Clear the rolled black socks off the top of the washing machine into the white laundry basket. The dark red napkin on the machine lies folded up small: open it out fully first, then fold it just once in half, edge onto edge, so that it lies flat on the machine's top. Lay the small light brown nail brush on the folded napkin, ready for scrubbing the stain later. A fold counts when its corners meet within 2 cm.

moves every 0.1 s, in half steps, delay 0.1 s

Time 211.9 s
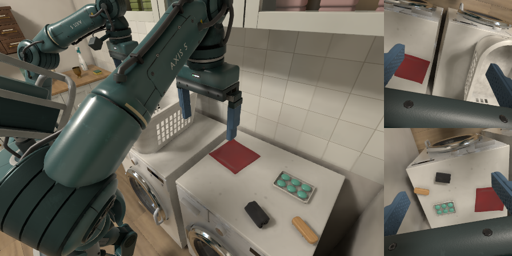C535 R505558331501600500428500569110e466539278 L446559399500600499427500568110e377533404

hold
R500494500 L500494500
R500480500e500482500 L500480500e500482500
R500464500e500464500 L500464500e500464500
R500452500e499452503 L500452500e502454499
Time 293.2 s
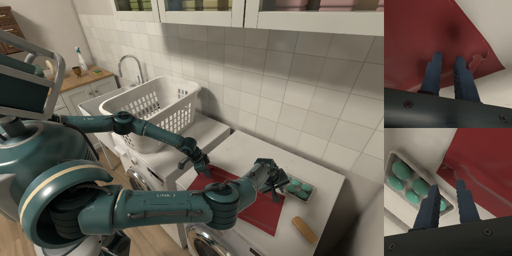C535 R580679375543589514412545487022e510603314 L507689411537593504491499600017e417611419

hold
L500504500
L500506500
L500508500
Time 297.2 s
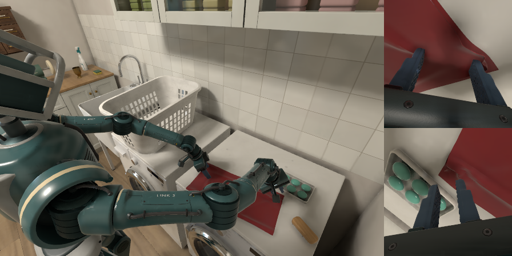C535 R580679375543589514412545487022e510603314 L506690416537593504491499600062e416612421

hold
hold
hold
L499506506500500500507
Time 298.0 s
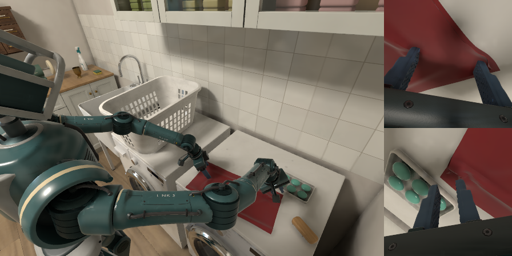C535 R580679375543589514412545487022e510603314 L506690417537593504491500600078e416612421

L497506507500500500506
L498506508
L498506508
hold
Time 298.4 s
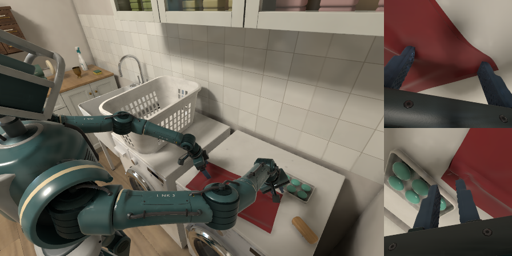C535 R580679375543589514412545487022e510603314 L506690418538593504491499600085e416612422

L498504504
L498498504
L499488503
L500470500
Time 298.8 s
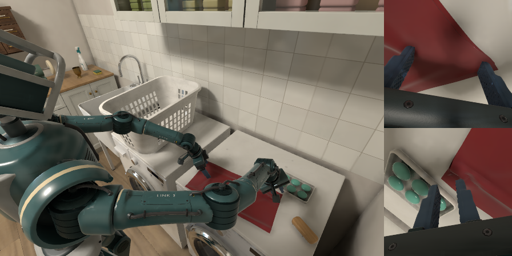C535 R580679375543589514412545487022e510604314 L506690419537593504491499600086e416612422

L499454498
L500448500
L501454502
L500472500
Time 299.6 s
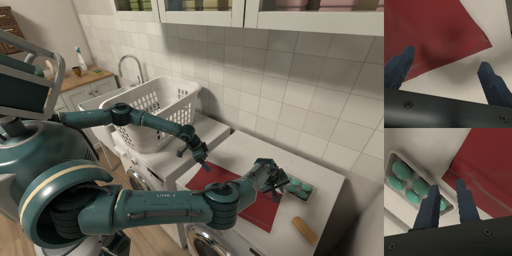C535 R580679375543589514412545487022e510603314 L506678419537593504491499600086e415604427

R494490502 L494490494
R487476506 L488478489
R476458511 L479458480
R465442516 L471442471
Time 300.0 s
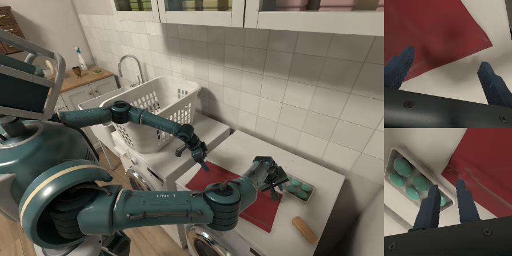C535 R578676376543589514412545487022e510602313 L504675417537593504491499600086e414603429

R452434525497494502500 L456428467499498503500
R441436537496490505500 L443422466
R431446549494484509500 L432422474499498506500
R425460557491478511500e500472524 L422426480498498508500
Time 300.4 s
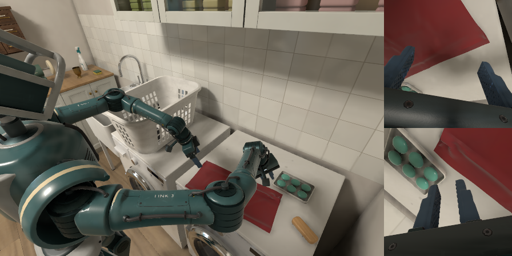C535 R568663382541590515412543482022e511595309 L494660411536593505490499599086e409591437

R419470566489472512500 L413430486498498511500
R417476570487470513500 L410432488497496514500
R415480571488470515500 L408434489497496514500
R417478570488470515500 L407434490497496514500
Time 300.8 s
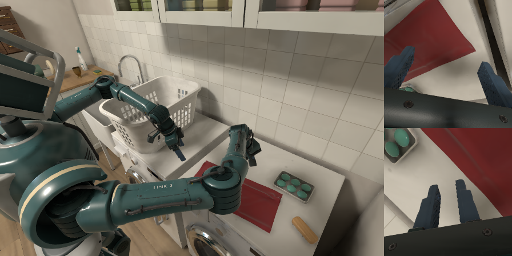C535 R551657396530594514414533462022e511591316 L476645408529596504487499599086e400579445

R417478570488470515500e488488564 L407434490498496511500
R417476570488470515503e482488570 L408434492498496511500
R416478569487470513500 L408434492497496514500
R416480569488470515500 L408434489497496514500
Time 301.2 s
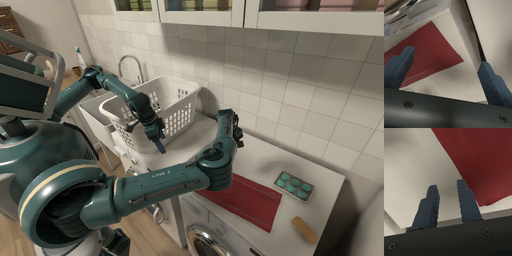C535 R533652410517598511421520441025e508589330 L457632406522598504484500599086e389570450

R416480569488470515500 L408434489497496514500
R419478566490472514500 L410434491497496514500
R428480561491474511500e457490575 L418440493498496511500e449464503
R438484551492478510500 L430448492499496510500e454466500
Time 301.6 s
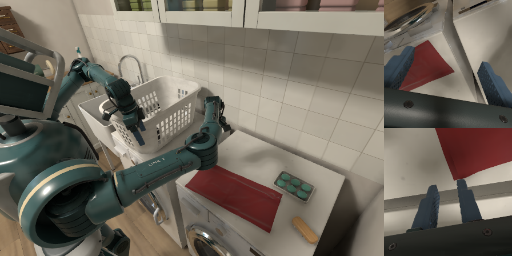C535 R516647424505600505434507425025e501589346 L438618404513599503481500598086e378562453

R455486537493484507500 L449462493498498508500
R472490523496490505500 L468474495
R488496511 L484488498498500504500
R496500505500498500500 L496496498499500503500
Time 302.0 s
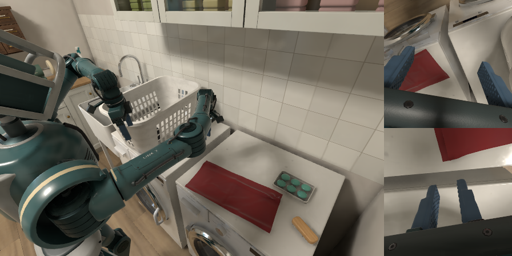C535 R508645431500600500442501418025e493588357 L429611402509600502480500598086e370557453

R500502500
hold
hold
hold
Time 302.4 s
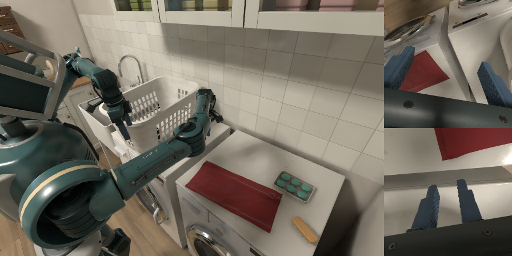C535 R507645431500600500443501418025e493588357 L429611402508600502480500598086e370557453

R500506500e498506501 L500508500e498506501
R500520500e498518501 L500520500e498520501
R500534500e498534501 L498534501e498534501
R501544502e500544500 L500544500e500542500
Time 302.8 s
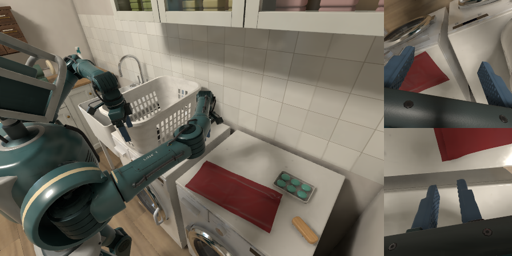C535 R507648431501600500443501418025e493589358 L429614402508600502480500598086e370558453

R500554500e500550500 L500554500e501548502
R500554500e500550500 L500554500e501550502
R500546500e500546500 L501546502e501546502
R500538500e500540500 L500538500e500540500
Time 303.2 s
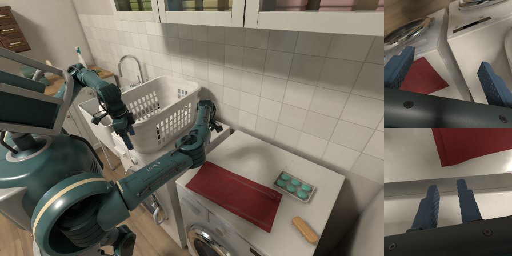C535 R508659431501600500443501418025e493599358 L428624402508600502480500598086e370568454

R500538500e500538500 L500538500e500540500
R500542500e500540500 L500540500e500540500
R500538500e500538500 L500538500e500538500
R500538500e500538500 L500538500e500538500
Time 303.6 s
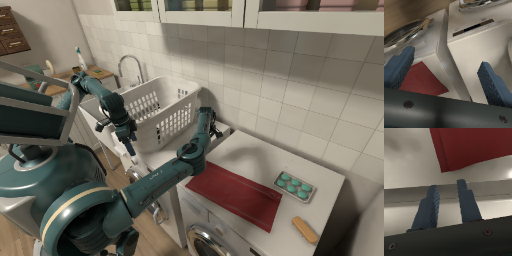C535 R508667431501600500443501418025e493608358 L428633402508600502480500598086e370577454

R500538500e500538500 L500540500e500538500
R500538500e500538500 L500538500e500538500
R500536500e500536500 L500536500e499536498
R500536500e500538500 L500534500e499538498
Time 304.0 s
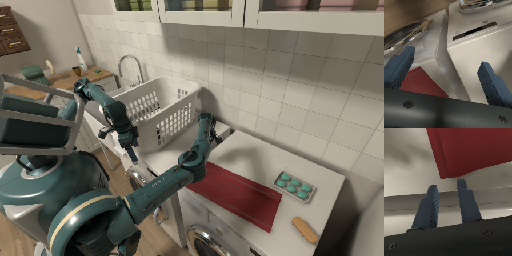C535 R507675431500600500443501418025e493616358 L428641402508600502480500598086e370585454

R500530500e500536500 L500530500e499536498
R500518500e500524500 L500518500e499524498
hold
hold
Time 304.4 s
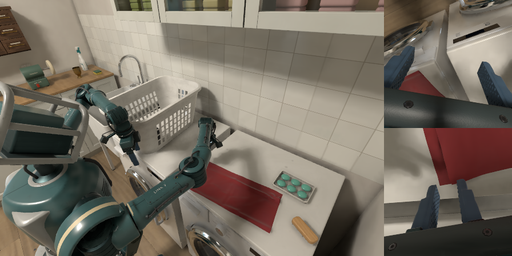C535 R507680431500600500443501418025e493623358 L429646402508600502480500598086e370591453

hold
L500502500
hold
R500506500
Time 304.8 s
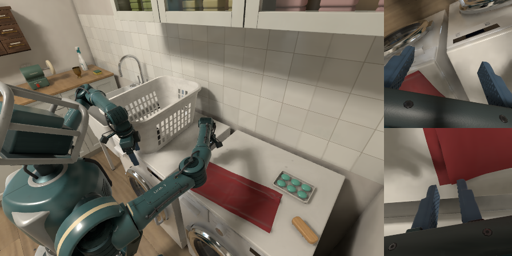C535 R507680431501600500443501418025e493623357 L428646402508600502480500598086e370591453

R502514499498500501500
R502526499497500502500
R501536497497500502500
R499538498
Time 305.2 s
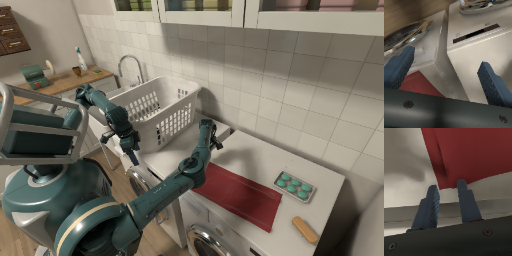C535 R508684431499600499443499418025e492624358 L428646402508600502480500598086e370591453

R502528499498500501500
R502516499
hold
R500502500
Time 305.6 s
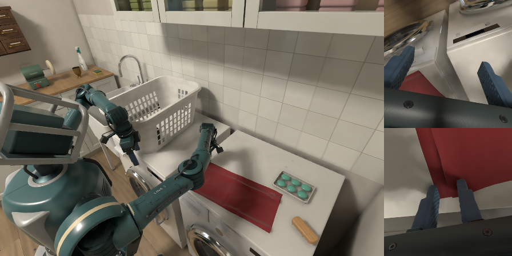C535 R508689431499600498443497418025e491628359 L428646402508600502480500598086e370591453

hold
hold
R498502501
R498504501
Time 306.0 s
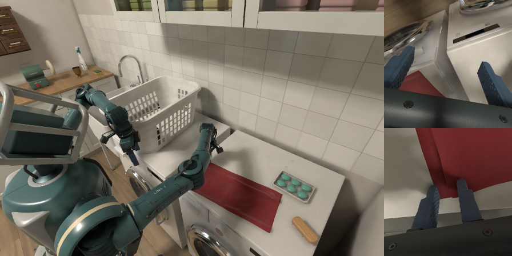C535 R508689431499600498443498418025e491628359 L428646402508600502480500598086e370591453

R500506500
R500508500500500500497
R500500500
hold
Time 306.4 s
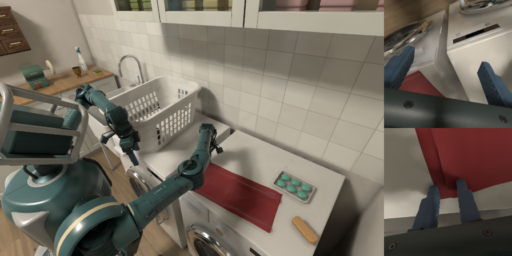C535 R508689431499600498443498418023e491628359 L428646402508600502480500598086e370591453

hold
hold
hold
hold
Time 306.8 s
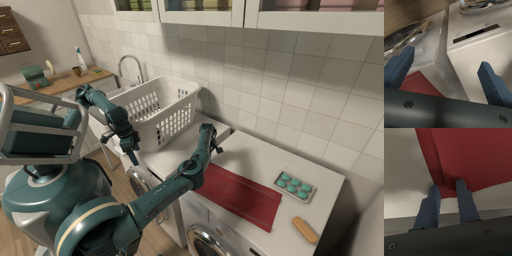C535 R508689431499600498443498418022e491628359 L428646402508600502480500598086e370591453

R500502500500500500503
R500506500
hold
hold
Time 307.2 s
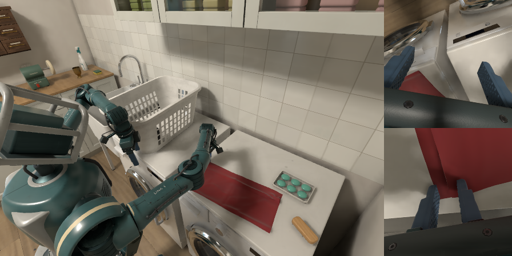C535 R508689431499600498443498418025e491628359 L428646402508600502480500598086e370591453

hold
hold
hold
R502506499503500501500
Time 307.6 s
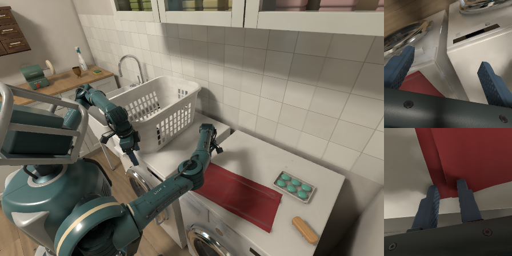C535 R508689431499600498443498418025e491628359 L428646402508600502480500598086e370591453

R499506498504500499500
hold
R500506500500500500495
R501506502
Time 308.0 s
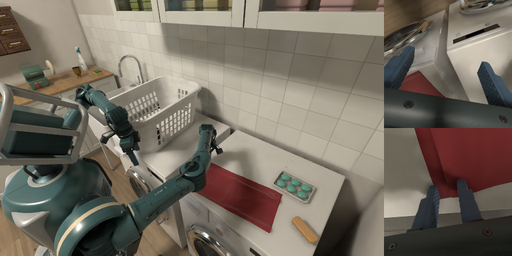C535 R508689431500600500443500418025e492628358 L428646402508600502480500598086e370591453

R502506503500500500495
R502506503
R502506503500500500496
R503506505
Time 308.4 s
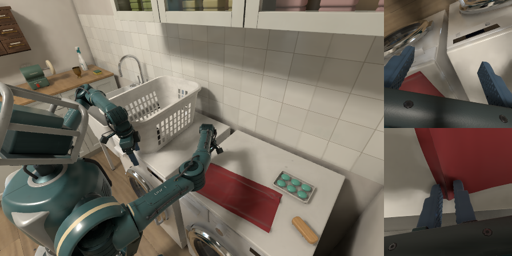C535 R508689432500600500443500418013e492628358 L428646402508600502480500598086e370591453

hold
hold
R503506501
hold
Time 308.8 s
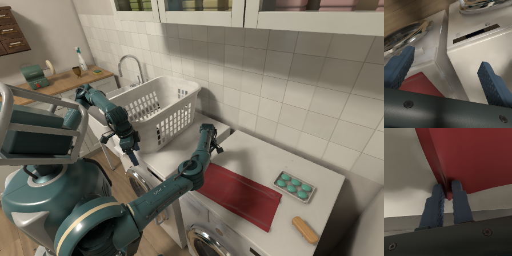C535 R508689432500600500443500418013e491628359 L428646402508600502480500598086e370591453

hold
R500506500
hold
hold
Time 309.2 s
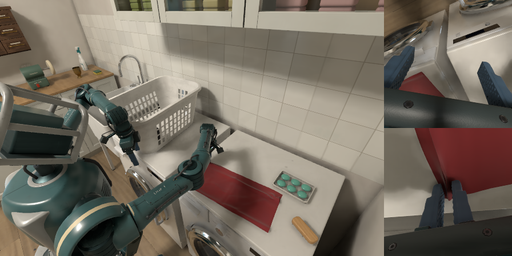C535 R509689432500600500443500418013e491628360 L428646402508600502480500598086e370591453

R500496500
R500484500
R501468502
R501456502
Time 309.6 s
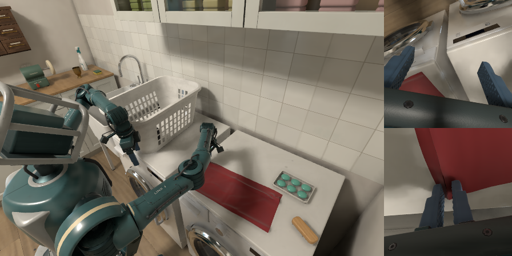C535 R509687432500600500443500418013e491628359 L429646402508600502480500598086e370591453

R500460500
R500470500
R500484500
hold
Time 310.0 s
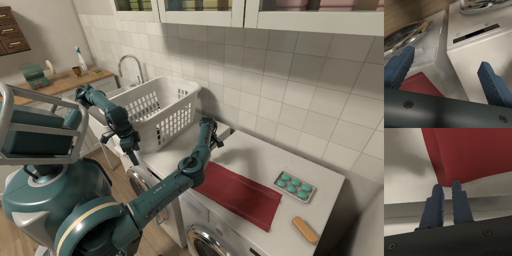C535 R509680432500600500443500418013e491624359 L428646402508600502480500598086e370591453

hold
R508502494
R520504487498500501503
R533506478
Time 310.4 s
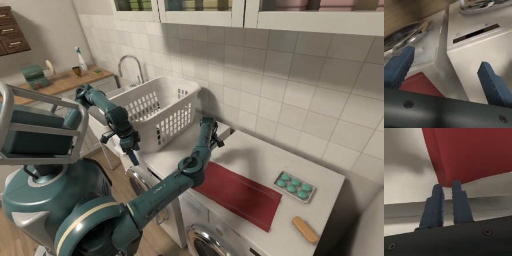C535 R510680431500600500443500418013e491624359 L428646402508600502480500598086e370591453

R541508475
R543510474498500501500
R538512474
R527520482
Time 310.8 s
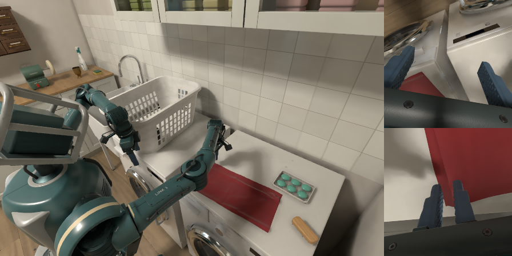C535 R518681426498600499443498418016e494625356 L428646402508600502480500598086e370591453

R517526489
R507526496
R502520499
hold
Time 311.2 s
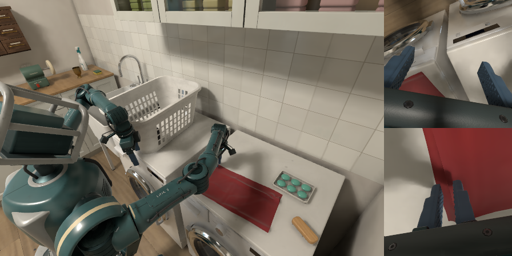C535 R521686424498600499443498418016e495627355 L428646402508600502480500598086e370591453

hold
R500500500
hold
hold
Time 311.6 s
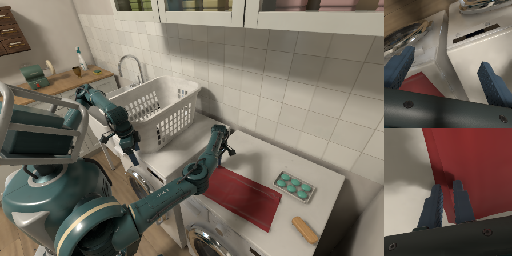C535 R521687424499600499443498418016e495628355 L428646402508600502480500598086e370591453

R501504502
R502506503
R503508505
R502508503
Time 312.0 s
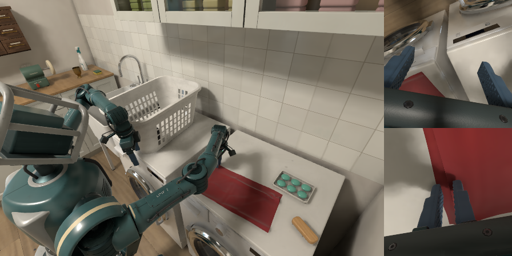C535 R521688425499600499443498418016e494628356 L428646402508600502480500598086e370591453

R499506503
hold
hold
hold
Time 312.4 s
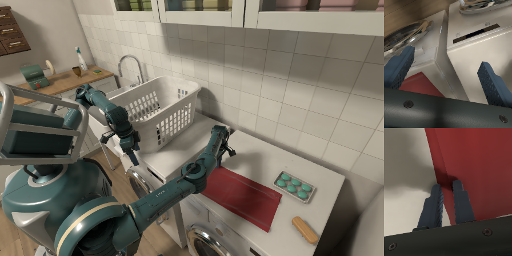C535 R521689425499600499443498418016e493629357 L428646402508600502480500598086e370591453

hold
R500502500
R500504500
R500506500
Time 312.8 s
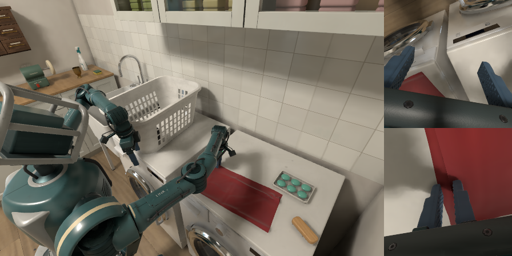C535 R521689425499600499443498418016e493629357 L428646402508600502480500598086e370591453

R500506500
R500500500
hold
hold
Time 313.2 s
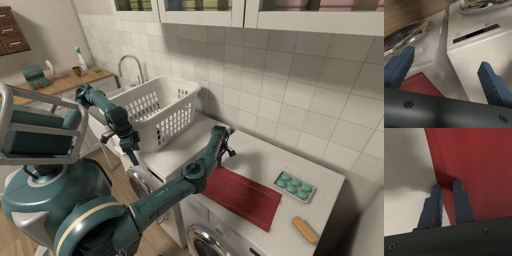C535 R521689425499600499443498418016e493629357 L428646402508600502480500598086e370591453

hold
hold
hold
R500502500
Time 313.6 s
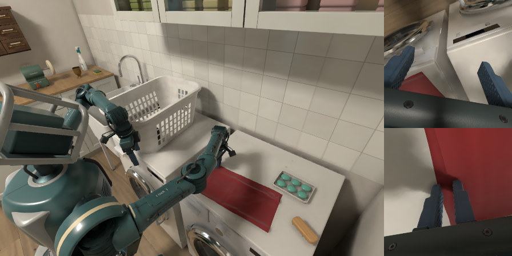C535 R521689425499600499443498418016e493629357 L428646402508600502480500598086e370591453

R500504500
hold
hold
hold
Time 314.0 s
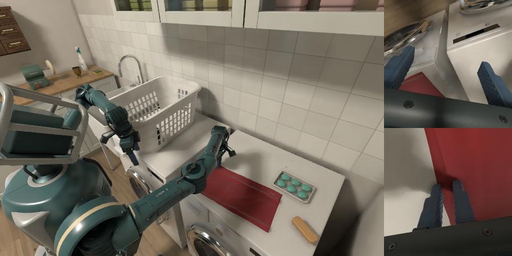C535 R521689425499600499443498418015e493629357 L428646402508600502480500598086e370591453

hold
R500504500502500499500
hold
hold
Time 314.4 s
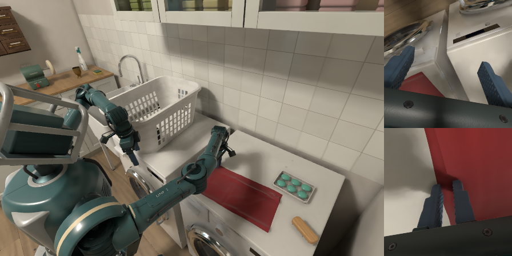C535 R521689425499600499443499418016e493629356 L428646402508600502480500598086e370591453

hold
R501504502498500501496
R502504503498500501493
R502506503500500500500
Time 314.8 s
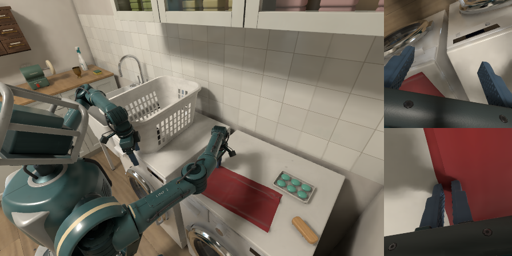C535 R522689425499600499443498418008e493629356 L428646402508600502480500598086e370591453

R502506503500500500497
R502506503
R502506503500500500507
hold
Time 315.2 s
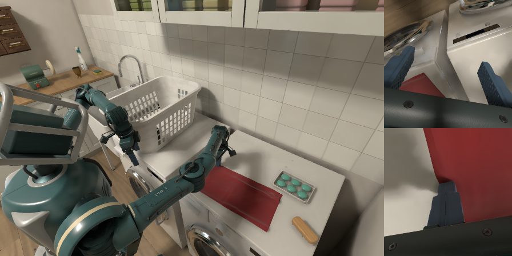C535 R522689426499600499443498418000e492630358 L428646402508600502480500598086e370591453

hold
hold
hold
hold
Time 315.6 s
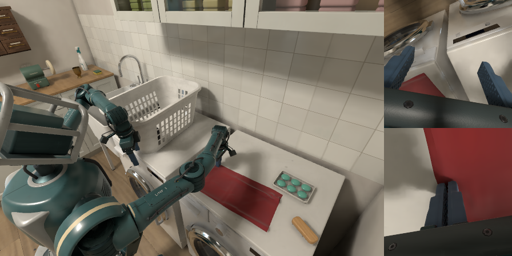C535 R522689426499600499443499418004e492630358 L428646402508600502480500598086e370591453

R501498502
R502488499
R506470494
R508456487
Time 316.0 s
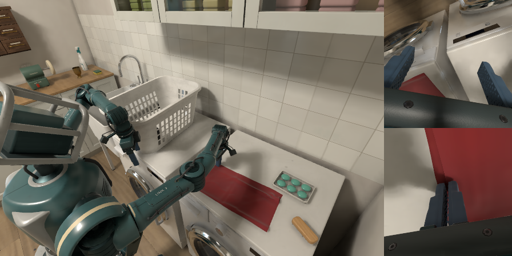C535 R522688426499600499443499418004e492629358 L429646402508600502480500598086e370591453

R507456486
R508466487
R504482492
hold
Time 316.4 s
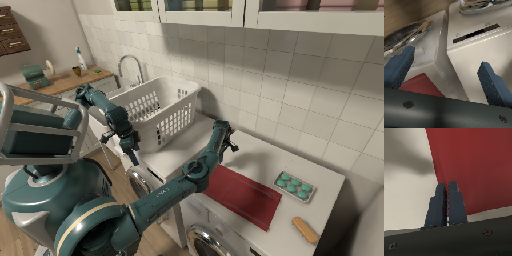C535 R524680423499600499443499418004e495625355 L428646402508600502480500598086e370591453

R500500500
hold
R502500499
R509500492499500498500
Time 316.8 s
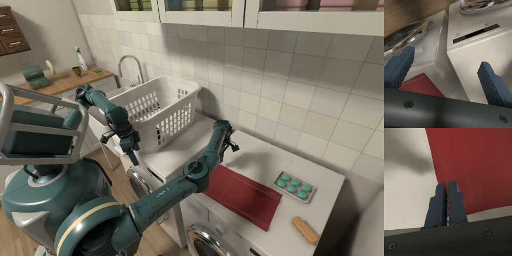C535 R524679423499600499443499418004e495625354 L428646402508600502480500598086e370591453

R520500479497500495500
R535500462493498490500
R548500446491498487500
R562500431490496482500e533488449 Le500500500
